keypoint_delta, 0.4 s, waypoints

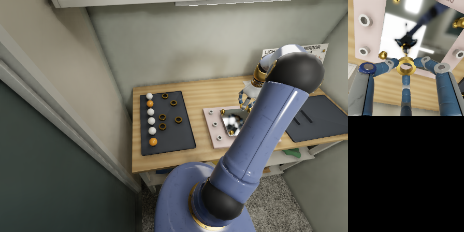R 377 594 515, 0 100 0, -100 0 10, 35, tips 0 -25 146, 23 13 146, -21 13 146. Base. Camera 706, 0 80 60, 100 0 0

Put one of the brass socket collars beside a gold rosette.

R613524540488500503516501498t500514494i482489491m519490491 B500500500
